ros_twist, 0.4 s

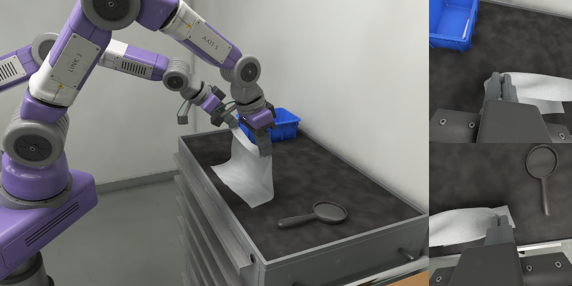R 340 -575 148, 24 -24 -94, -70 -71 0, 3. L 471 -432 150, 48 -52 -70, -73 -68 1, 6. Camera -426 -787 547, 82 38 -44, 41 -91 -1

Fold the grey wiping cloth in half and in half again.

right_twist: {linear: {x: 0.079, y: -0.081, z: -0.122}, angular: {x: 0.00, y: 0.00, z: 0.00}}
right_gripper: {position: 0.006}
left_twist: {linear: {x: 0.076, y: -0.073, z: -0.121}, angular: {x: -0.36, y: -0.33, z: -0.15}}
left_gripper: {position: 0.005}
